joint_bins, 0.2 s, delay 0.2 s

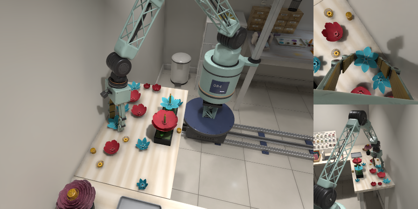R joints 40 45 97 -1 27 2, 704 -574 30, 15 -14 -98, -67 -74 0, 101. Torso joints 22. Base. Camera 1278 -208 788, -69 -17 -70, -23 97 0

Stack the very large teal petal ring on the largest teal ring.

128 128 128 128 128 128 140 128 128 128 128
